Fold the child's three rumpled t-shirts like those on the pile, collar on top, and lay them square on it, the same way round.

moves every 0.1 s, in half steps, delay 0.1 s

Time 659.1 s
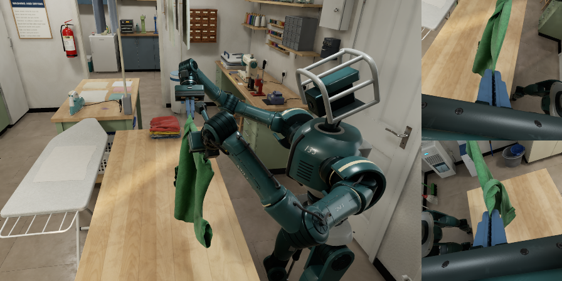C527 R485606498507570429400500490003e525617571 L496605438480567571596500527002e557619374

hold
hold
hold
hold
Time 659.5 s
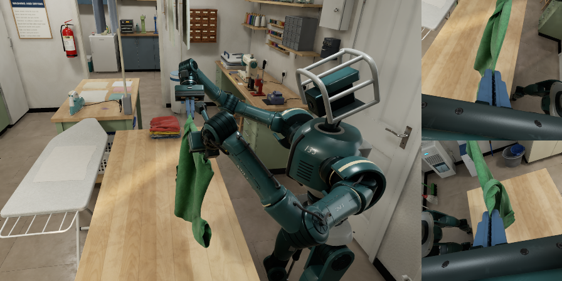C527 R484606498507570429400500490003e525617571 L496605438480567571596500527002e557619374

hold
hold
hold
hold
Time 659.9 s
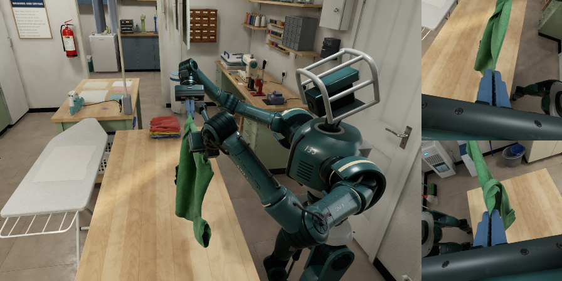C527 R484606498507570429400500490003e525617571 L496605438480567571596500527002e557619374

hold
hold
hold
hold
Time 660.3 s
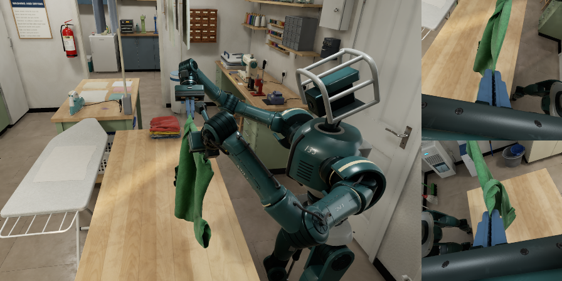C527 R484606498507570429400500490003e525617571 L496605438480567571596500527002e557619374

hold
hold
hold
hold
